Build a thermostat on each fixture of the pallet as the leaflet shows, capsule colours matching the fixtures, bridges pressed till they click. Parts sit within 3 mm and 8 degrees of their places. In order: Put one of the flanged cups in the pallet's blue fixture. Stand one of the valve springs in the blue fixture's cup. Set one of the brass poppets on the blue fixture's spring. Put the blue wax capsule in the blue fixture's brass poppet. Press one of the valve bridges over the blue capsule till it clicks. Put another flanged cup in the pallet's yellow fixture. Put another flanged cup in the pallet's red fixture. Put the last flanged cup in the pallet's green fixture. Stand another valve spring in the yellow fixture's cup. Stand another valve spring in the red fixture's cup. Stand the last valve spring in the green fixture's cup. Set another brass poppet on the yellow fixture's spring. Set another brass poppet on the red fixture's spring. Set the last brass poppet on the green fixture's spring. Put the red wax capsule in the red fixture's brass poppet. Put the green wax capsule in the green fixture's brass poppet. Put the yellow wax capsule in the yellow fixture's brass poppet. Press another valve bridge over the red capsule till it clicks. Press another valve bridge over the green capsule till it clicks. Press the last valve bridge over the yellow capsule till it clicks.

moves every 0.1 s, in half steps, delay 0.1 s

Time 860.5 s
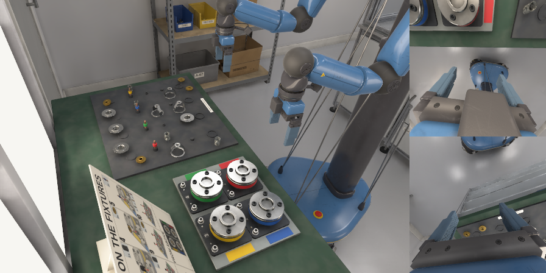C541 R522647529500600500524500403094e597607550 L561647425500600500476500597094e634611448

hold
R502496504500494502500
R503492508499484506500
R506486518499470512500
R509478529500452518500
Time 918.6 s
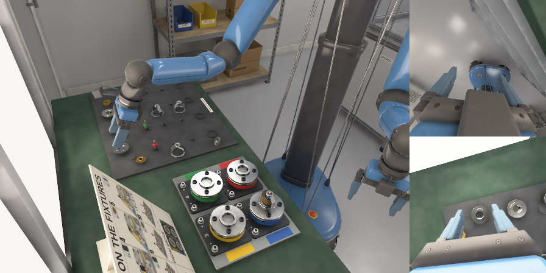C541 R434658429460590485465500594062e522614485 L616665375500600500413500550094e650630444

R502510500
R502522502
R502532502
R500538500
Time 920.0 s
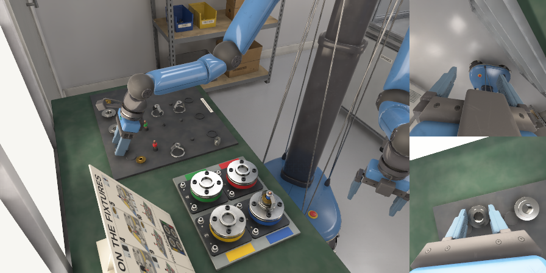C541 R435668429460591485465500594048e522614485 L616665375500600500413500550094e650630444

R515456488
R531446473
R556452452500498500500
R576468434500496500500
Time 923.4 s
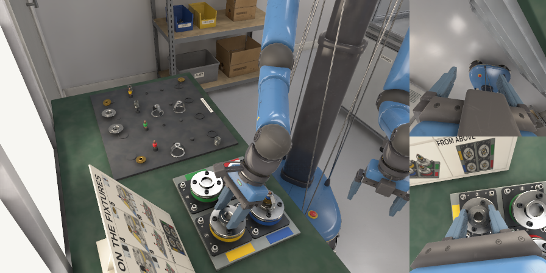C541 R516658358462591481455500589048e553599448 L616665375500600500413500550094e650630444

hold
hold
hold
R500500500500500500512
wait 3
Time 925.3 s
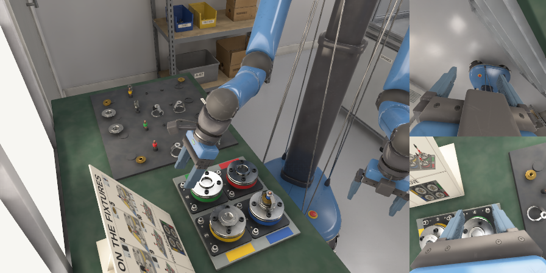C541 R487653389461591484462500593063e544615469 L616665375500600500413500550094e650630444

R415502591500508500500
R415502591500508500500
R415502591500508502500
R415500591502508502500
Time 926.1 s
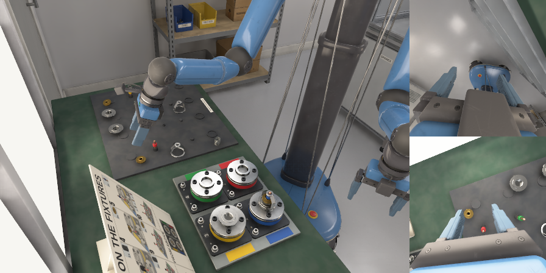C541 R448654429459591489475500597063e531620487 L616665375500600500413500550094e650630444

R418500589500508500500
R429506575500506500500
R446512560500506500500
R467514535
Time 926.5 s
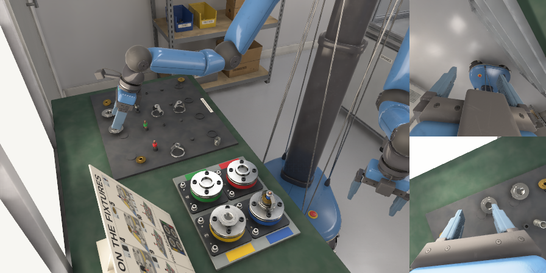C541 R430655448459591491480500598063e522617492 L616665375500600500413500550094e650630444

R485514516
R496508504
R500504500
hold
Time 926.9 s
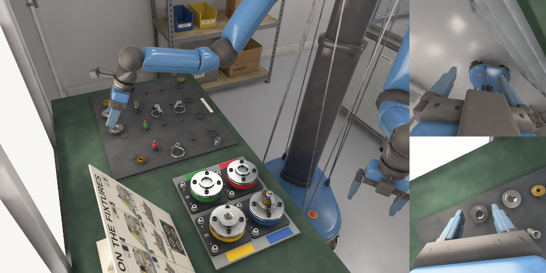C541 R425658453459591492481500598063e520617494 L616665375500600500413500550094e650630444

hold
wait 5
R502498500
hold
hold
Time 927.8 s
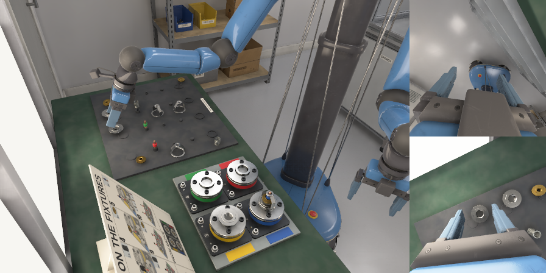C541 R426658453458591492481500598063e520617494 L616665375500600500413500550094e650630444

hold
R500510502
R500522502
R500534500
R500540500
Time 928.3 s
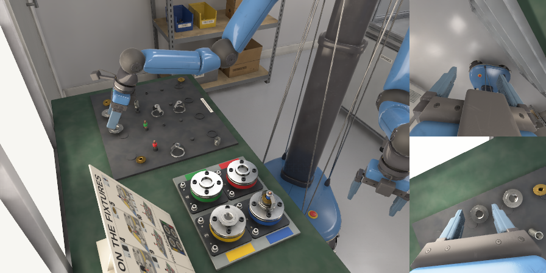C541 R426660453459591492481500598063e521617494 L616665375500600500413500550094e650630444

R502534500
R502524500500500500460
R500512500500500502460
R500502500500500502460
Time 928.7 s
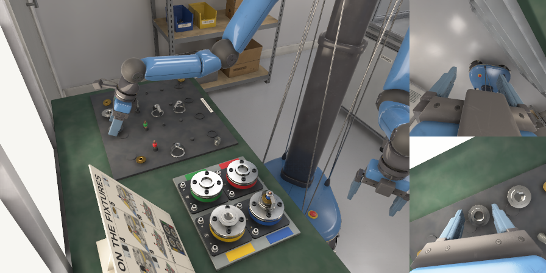C541 R426668453459591492481500598063e521617494 L616665375500600500413500550094e650630444

R500500500500500500500
R500500500500500500460
R500500502500500500490
R500496500500500500490
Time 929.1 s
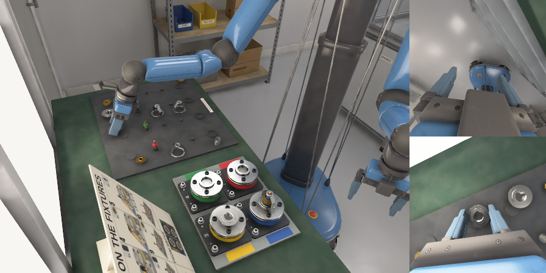C541 R426668453458590492481500598049e521617494 L616665375500600500413500550094e650630444

R500484500500500500490
R504468498
R523452490500498500500
R546444475500496500500
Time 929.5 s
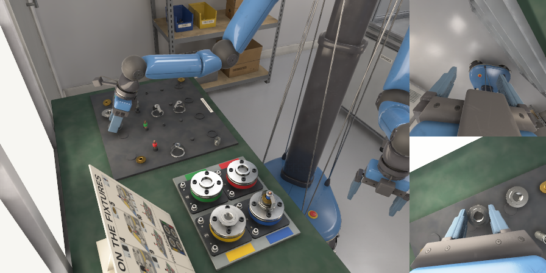C541 R426664453458590492481500598049e521618494 L616665375500600500413500550094e650630444

R576454460500494498500
R599470448500492498500
R611484443502492500500
R613492440502492500500
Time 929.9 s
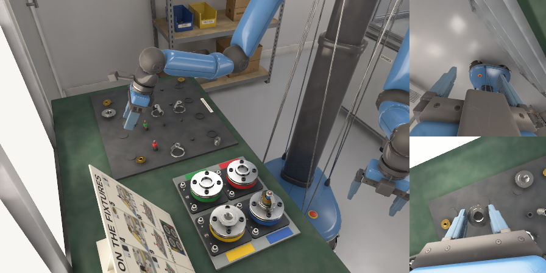C541 R445655443458590490476500597049e530622494 L616665375500600500413500550094e650630444

R613496440500490498500
R613496440500490498500
R615496440500490500500
R615494440500490500500
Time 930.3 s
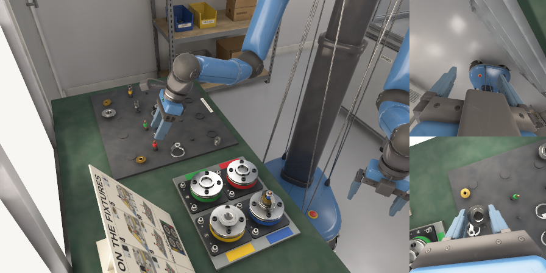C541 R470653430459590487469500595049e543626493 L616665375500600500413500550094e650630444

R615494440500492498500
R615494440500492498500
R613494440500490500500
R613496440500490500500
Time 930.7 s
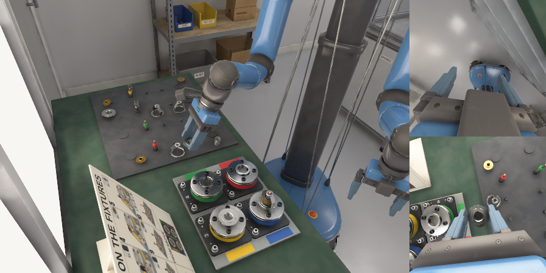C541 R495652417460590484463500593049e552628492 L616665375500600500413500550094e650630444

R613496440500490498500
R611496441500490498500
R597500448500492498500
R576504458500494498500
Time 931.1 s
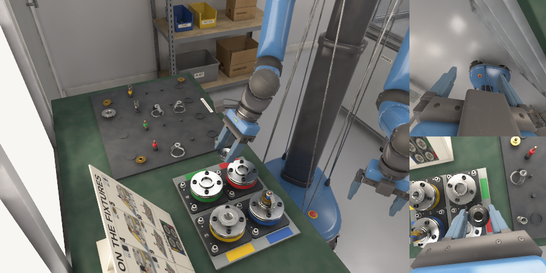C541 R520651404461590482456499590049e559628488 L616665375500600500413500550094e650630444

R550508475
R525508487498498500500
R510508495
hold
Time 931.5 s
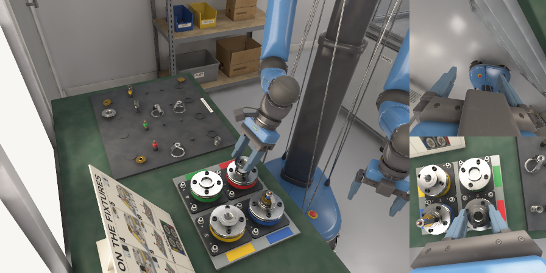C541 R530653399462590481454500589049e562627485 L616665375500600500413500550094e650630444

R500500500
hold
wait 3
R500506500
R500512500
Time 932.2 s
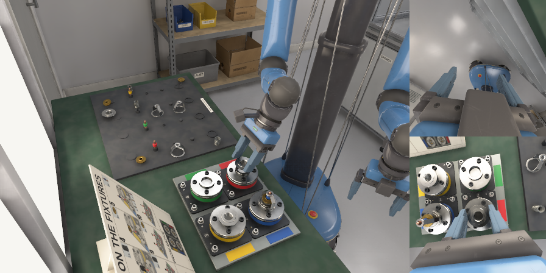C541 R530653399462590480454500589049e562627485 L616665375500600500413500550094e650630444

R500516502
R500518502
R500516500
R500512500
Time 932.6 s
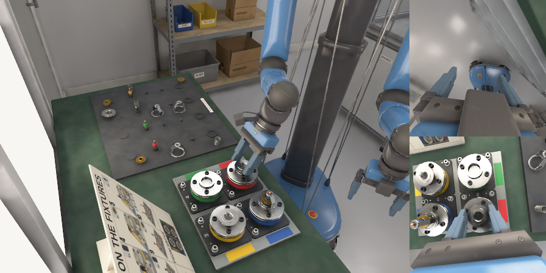C541 R530657399462590480454500589049e562627486 L616665375500600500413500550094e650630444

R500508500
hold
hold
R500500502502500500511
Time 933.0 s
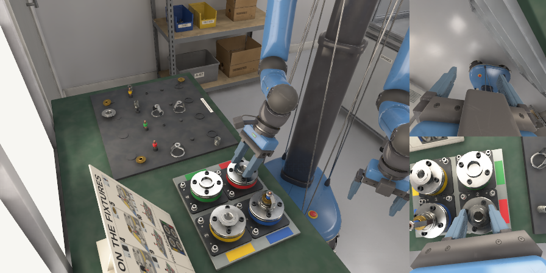C541 R530659399462590480454500589049e562627487 L616665375500600500413500550094e650630444

hold
hold
hold
R500496500
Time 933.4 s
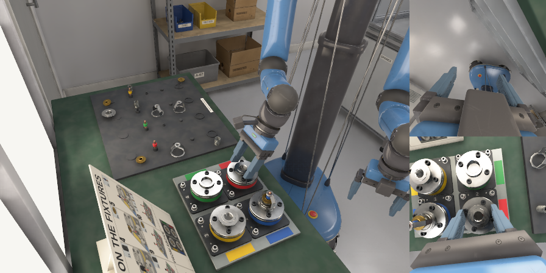C541 R530659399462591481454499589060e562627486 L616665375500600500413500550094e650630444

R498488500
R494478505
R476474517500502500500
R453474533500506500503
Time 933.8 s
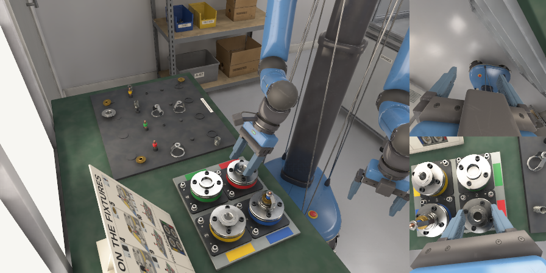C541 R528655400462591481454499589060e562627486 L616665375500600500413500550094e650630444

R427484550500508500500
R408494561500510500500
R402498566500512500500
R400502568500512500500
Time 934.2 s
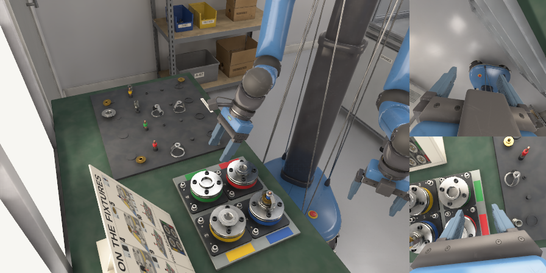C541 R511652411461591483460500592063e558628491 L616665375500600500413500550094e650630444

R400502568500512500500
R400500568500512502500
R400500568500512502500
R400502568500512502500
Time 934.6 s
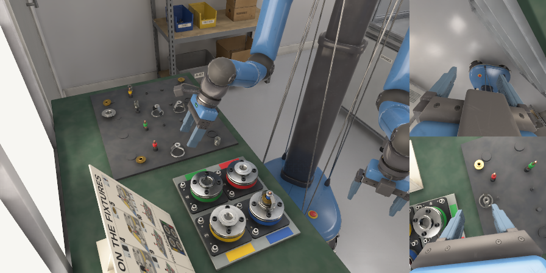C541 R488653426460591487469500595063e553629496 L616665375500600500413500550094e650630444

R400502566500512502500
R400500566500512500500
R398500568500512500500
R400500566500510502500
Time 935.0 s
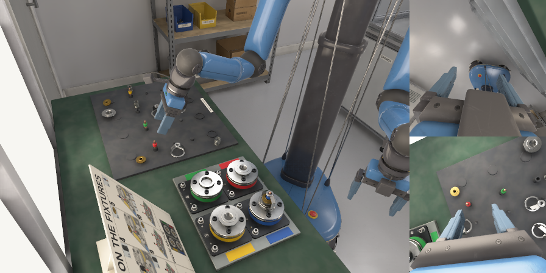C541 R465653442459591490478500597063e546628498 L616665375500600500413500550094e650630444

R400500566502510502500
R400500568500512500500
R400500568500512500500
R400500566500512502500
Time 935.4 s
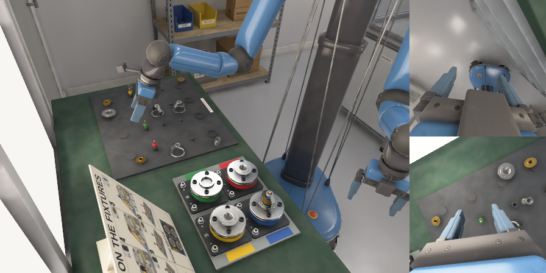C541 R443654457459591494486500599063e535625498 L616665375500600500413500550094e650630444

R402500566500512502500
R404502564500510502500
R421508552500508502500
R442512540500508500500
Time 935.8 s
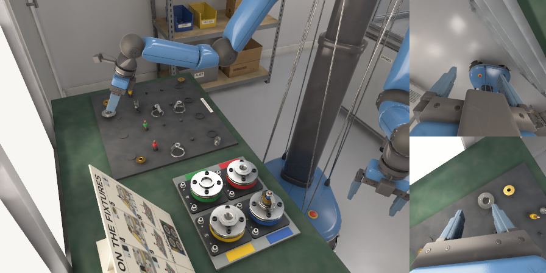C541 R421655471458591497494500600063e521619500 L616665375500600500413500550094e650630444

R464512522
R485512508
R496508502
R500502500
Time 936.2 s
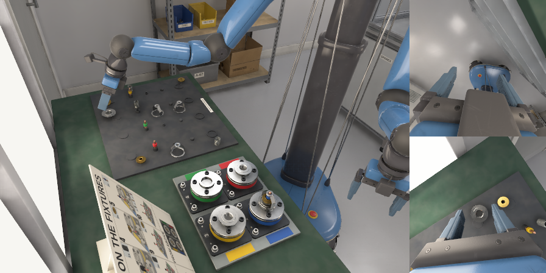C541 R414658476458591498497500600063e515615501 L616665375500600500413500550094e650630444

hold
hold
hold
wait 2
R500510500
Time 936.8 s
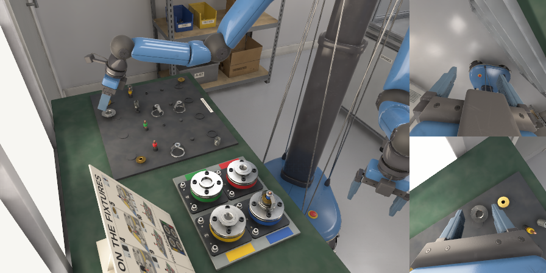C541 R414658476458591498497500600063e515615501 L616665375500600500413500550094e650630444

R498522500
R498534500
R500540500
R502536500
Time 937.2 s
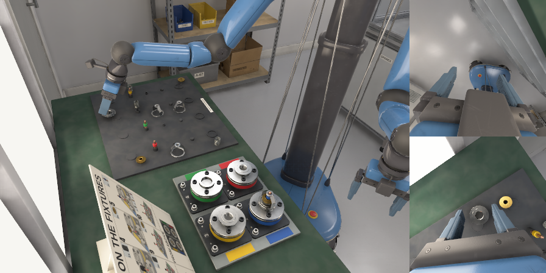C541 R414664476458591499497500600063e515615501 L616665375500600500413500550094e650630444

R500524500500500502460
R500512500500500502460
R502504500500500500460
hold
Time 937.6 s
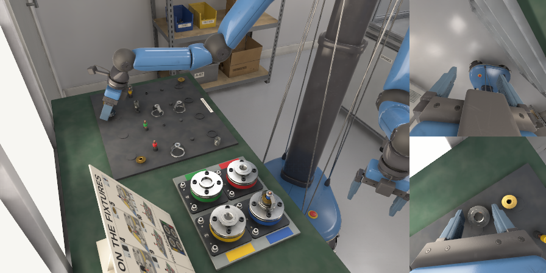C541 R414668476457590499497500600063e515615501 L616665375500600500413500550094e650630444

hold
R500498500500500500460
R500496500500500500490
R500484500500500500490
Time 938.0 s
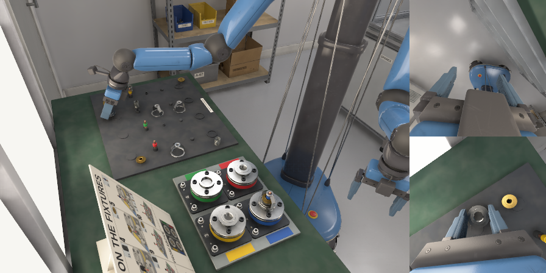C541 R414668476457590499497500600047e515615501 L616665375500600500413500550094e650630444

R504470498500500500490
R517454484500498500500
R533446467500496500500
R557454444500492500500
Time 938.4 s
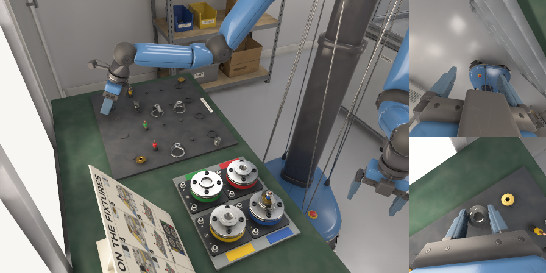C541 R417661473457590498496500600047e516616501 L616665375500600500413500550094e650630444

R575468426500490500500
R584482415500488498500
R588490413502488498500
R588494413500488500500
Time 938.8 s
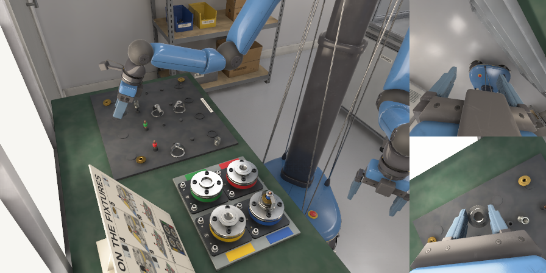C541 R433654456458590495488500599047e525620497 L616665375500600500413500550094e650630444

R588496413500486500500
R588496413500486498500
R588496413500488498500
R586494413500488500500
